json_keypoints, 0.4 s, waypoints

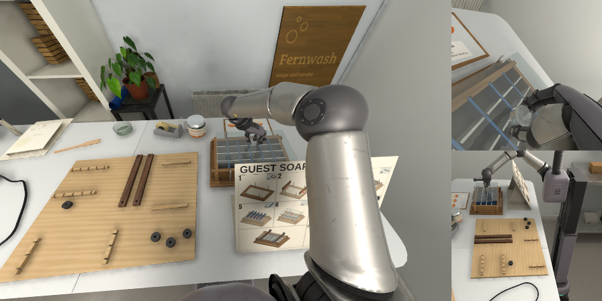R 550 -165 121, 0 0 -100, -3 -100 0, 22, tips 12 23 104, 19 59 105, 5 56 105, -9 36 46. Base. Head -6 49. Camera 130 -9 563, 66 -6 -75, -10 -100 0
{"arm": {"points": [549.4, -165.0, 241.3, 550.2, -144.6, 121.3, 548.9, -186.3, 121.4], "thumb": [12.3, 23.0, 104.2], "index": [19.4, 58.5, 105.4], "middle": [5.4, 56.1, 104.9], "ring": [-8.9, 35.9, 46.5]}, "base": [0.0, 0.0, 0.000], "head": [-0.098, 0.850]}

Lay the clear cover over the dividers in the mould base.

{"arm": {"points": [531.5, -155.1, 218.5, 538.9, -142.7, 98.6, 538.1, -169.3, 98.7], "thumb": [15.3, 49.0, 94.2], "index": [17.6, 42.5, 100.4], "middle": [5.1, 44.9, 100.7], "ring": [-9.0, 35.9, 46.4]}, "base": [-0.2, 0.3, 0.000]}
